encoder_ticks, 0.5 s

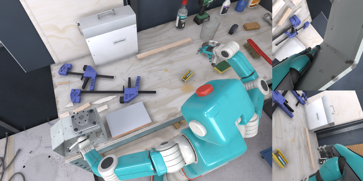R joints 59 59 -29 97 64 -77 -7, 413 -258 1341, 23 -18 -96, 89 43 14, 63, tips 10 -8 81, 14 69 82, 3 70 83, -8 70 80, -19 69 68. L joints 27 73 -61 54 -102 -66 32, 348 483 1312, 43 20 88, -90 11 42, 31, tips 45 -59 56, 23 -96 63, 4 -104 64, -16 -99 60, -33 -85 49. Torso joints 655. Camera -54 274 2014, 52 -16 -84, -37 -93 -6
2715,2722,1713,3149,2780,1174,1964,63,10,-8,81,14,69,82,3,70,83,-8,70,80,-19,69,68,2355,2882,1351,2668,889,1300,2413,31,45,-59,56,23,-96,63,4,-104,64,-16,-99,60,-33,-85,49,655

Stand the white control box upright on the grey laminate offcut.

2710,2726,1715,3152,2783,1177,1964,63,10,-8,81,14,69,82,3,70,83,-8,70,80,-19,69,68,2352,2921,1360,2726,917,1318,2394,32,44,-57,59,23,-96,61,4,-104,64,-15,-96,64,-33,-73,63,656
